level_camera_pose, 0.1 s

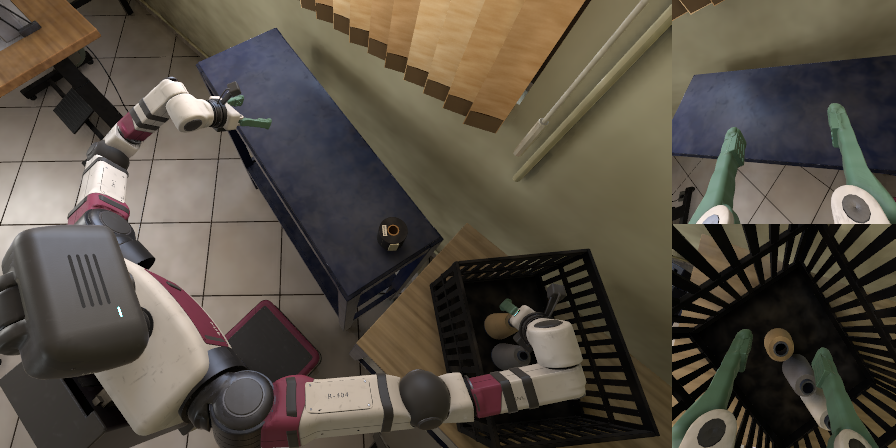R 412 825 96, 26 92 28, 74 0 -68, 75. L -237 797 648, 53 64 55, 72 0 -69, 100. Camera 1915, -1 93 37, 100 1 0
R603706274526592528574500432075 L441699412553564555572500431100

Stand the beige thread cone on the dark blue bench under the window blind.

R603713274525592529575500434075
